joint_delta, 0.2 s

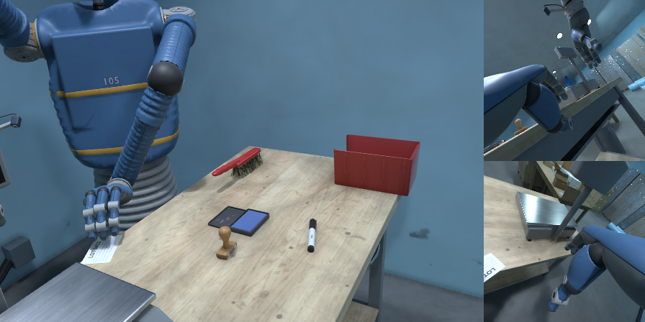R joints 128 3 -1 94 -7 4 5, 804 -290 960, 0 0 -100, 100 0 0, 154, tips 26 -17 196, 37 167 198, 7 168 200, -22 169 194. L joints 78 -12 29 89 -3 109 -32, 676 -75 825, 85 -7 -52, -51 5 -86, 62, tips 27 -29 198, 37 -115 200, 8 -117 199, -22 -117 193. Torso joints 329. Camera 1718 123 1439, -90 19 -39, 24 97 -8

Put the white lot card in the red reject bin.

R500500500499500499500500t500500500i500500500m500500500r500500500 L494502499492490503500481t500490500i500510500m500512500r500512500
